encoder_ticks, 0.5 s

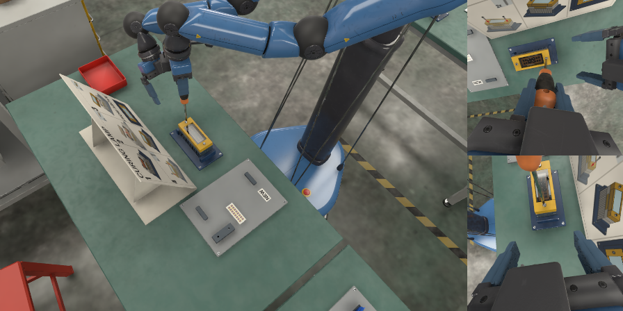R joints 26 21 67 32 -103 -112, 512 -294 952, 0 57 -82, 100 0 -1, 92. L joints -44 46 55 -1 -101 19, 518 -200 1080, 0 1 -100, -42 -91 -1, 31. Torso joints 845. Base. Camera 844 347 1824, -35 -34 -88, -76 65 5
2338,2284,2814,2413,878,772,92,1550,2569,2669,2041,902,2260,31,845,0,0,2048

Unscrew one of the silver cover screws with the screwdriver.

2338,2284,2814,2413,878,772,92,1552,2567,2673,2042,906,1708,0,845,0,0,2048
